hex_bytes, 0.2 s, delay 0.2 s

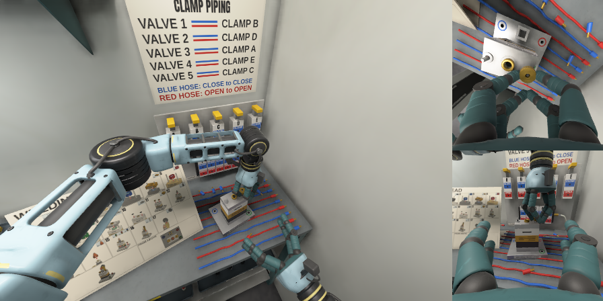R 112 457 204, -51 -7 86, 86 0 51, 112, tips 19 -66 131, 19 66 131, -19 66 131, -19 -66 131. L 72 465 343, 0 100 0, 63 0 78, 18, tips 19 17 130, 19 -17 130, -19 -5 130, -19 4 130. Base. Camera 1468, 0 62 78, 100 0 0

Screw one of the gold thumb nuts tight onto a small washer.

8008008008008008000008008008008008008008008008008008008007F97F18008047FF879F7F800800800800800800800800800800800800800800800
